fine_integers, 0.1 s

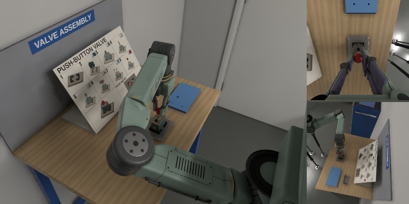R 628 -222 974, 0 0 -100, -100 2 0, 24. Base. Camera 340 411 1628, 33 -67 -67, -88 -47 3
62811,-22206,97443,21951,-22456,78,2390,0,0,0

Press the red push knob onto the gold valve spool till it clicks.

62825,-21782,96443,21949,-22463,-4,0,6,-2,0
